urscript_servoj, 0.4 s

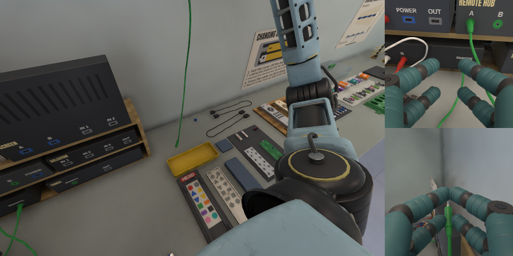R joints 62 68 -7 95 137 -65 62, 447 -281 1392, 44 89 9, 90 -44 0, 0, tips 18 -5 131, 19 7 131, -19 10 132, -19 -10 131. L joints 42 93 -82 138 -32 -45 -159, 471 297 919, 95 -8 -31, -9 -100 0, 19, tips 19 18 131, 19 -18 131, -19 -18 131, -19 18 131. Torso joints 658. Base. Head -40 46. Camera 114 -52 1360, 53 -45 -72, -64 -77 0
servoj([1.0780, 1.1943, -0.1152, 1.6602, 2.3962, -1.1376, 1.0874]) # right
rq_move(255) # right
set_thumb([0.018, -0.005, 0.131]) # right
set_index([0.019, 0.007, 0.131]) # right
set_middle([-0.019, 0.010, 0.132]) # right
set_ring([-0.019, -0.010, 0.131]) # right
servoj([0.7385, 1.6259, -1.4370, 2.4118, -0.5613, -0.7811, -2.7772]) # left
rq_move(211) # left
set_thumb([0.019, 0.018, 0.131]) # left
set_index([0.019, -0.018, 0.131]) # left
set_middle([-0.019, -0.018, 0.131]) # left
set_ring([-0.019, 0.018, 0.131]) # left
set_torso([0.658])
set_base([0.000, 0.000, 0.0000])
set_head([-0.6989, 0.8009])

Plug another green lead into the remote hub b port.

servoj([1.0237, 1.2692, -0.1073, 1.9660, 2.3379, -0.8855, 1.2781]) # right
set_thumb([0.018, 0.003, 0.127]) # right
set_index([0.019, -0.004, 0.126]) # right
set_middle([-0.019, -0.003, 0.126]) # right
set_ring([-0.019, 0.003, 0.125]) # right
servoj([0.7378, 1.6240, -1.4376, 2.4095, -0.5619, -0.7809, -2.7766]) # left
rq_move(212) # left
set_thumb([0.019, 0.017, 0.131]) # left
set_index([0.019, -0.017, 0.131]) # left
set_middle([-0.019, -0.017, 0.131]) # left
set_base([0.000, 0.000, 0.0004])
set_head([-0.6967, 0.8012])
